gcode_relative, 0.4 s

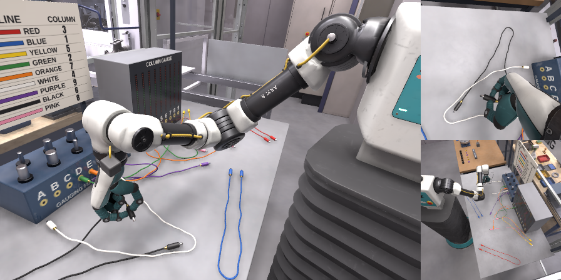R 391 -405 96, -49 28 -83, 74 -37 -56, 2, tips 18 34 106, 18 57 108, 7 45 63, -10 43 56, -22 42 51. Base. Camera 583 -34 515, -67 -56 -48, -67 74 8

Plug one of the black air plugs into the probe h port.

G91 G1 X12.7 Y-6.7 Z5.4 A-4.0 B-2.2 C-15.7 S0.0
